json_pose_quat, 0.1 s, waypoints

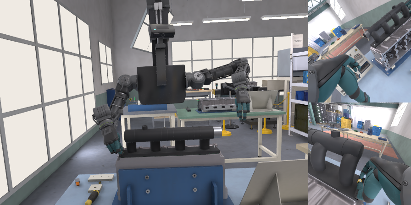R 649 -196 251, -1 40 -92, 100 9 3, 6, tips 16 31 104, 18 60 108, 6 45 63, -10 42 57. L 431 397 348, 0 -1 -100, -99 17 0, 80, tips 15 1 124, 23 -95 125, 6 -95 126, -10 -40 66. Base. Camera 1544 -36 583, -99 -1 -12, -1 100 -5
{"right": {"position": [0.649, -0.196, 0.251], "rotation": [0.140, -0.658, -0.725, -0.149], "gripper": 0.006, "thumb": [0.016, 0.031, 0.104], "index": [0.018, 0.060, 0.108], "middle": [0.006, 0.045, 0.063], "ring": [-0.010, 0.042, 0.057]}, "left": {"position": [0.431, 0.397, 0.348], "rotation": [0.002, 0.644, -0.765, 0.003], "gripper": 0.080, "thumb": [0.015, 0.001, 0.124], "index": [0.023, -0.095, 0.125], "middle": [0.006, -0.095, 0.126], "ring": [-0.010, -0.040, 0.066]}, "base": [0.000, 0.000, 0.000]}

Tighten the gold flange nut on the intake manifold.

{"right": {"position": [0.649, -0.199, 0.249], "rotation": [0.171, -0.565, -0.795, -0.141], "gripper": 0.009, "thumb": [0.015, 0.029, 0.106], "index": [0.018, 0.061, 0.108], "middle": [0.006, 0.044, 0.064]}, "left": {"position": [0.431, 0.396, 0.347], "rotation": [0.005, 0.647, -0.762, -0.002], "middle": [0.006, -0.095, 0.125]}, "base": [0.000, 0.000, -0.001]}
